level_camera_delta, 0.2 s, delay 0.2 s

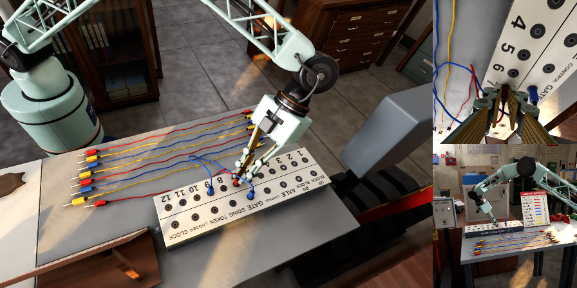R 107 600 357, -39 87 -31, 60 -1 -80, 13. Base. Camera 700, 4 79 62, 100 -5 0

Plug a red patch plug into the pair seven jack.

R500501500501500501515 B500500500
